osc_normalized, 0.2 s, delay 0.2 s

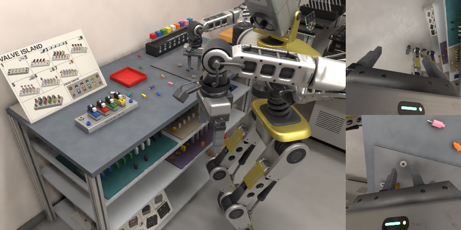R 199 -435 70, 0 0 -100, 92 -39 0, 36. L 385 382 317, 0 0 -100, 0 -100 0, 110. Base. Camera 597 953 805, -16 -79 -59, -98 20 1

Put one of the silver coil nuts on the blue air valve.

[0.006, -0.005, -0.097, 0.000, 0.000, 0.000, 0.34, 0.000, 0.000, 0.000, 0.000, 0.000, 0.000, -1.00, 0.000, 0.000, 0.000]
